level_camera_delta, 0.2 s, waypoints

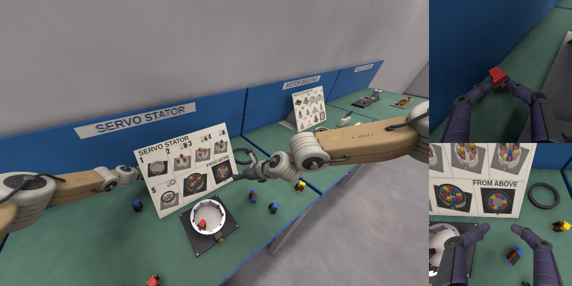R 108 461 402, -34 76 56, 85 0 52, 37, tips 0 -27 146, 0 27 147. L -295 581 544, 27 60 75, 94 0 -34, 21, tips 0 18 147, 0 -20 148. Base. Head -1 37. Camera 612, 0 60 80, 100 0 0

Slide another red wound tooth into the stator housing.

R500500500500500500501t500500500i500500500 L500500500500500500484t500491496i500514495 B500500500
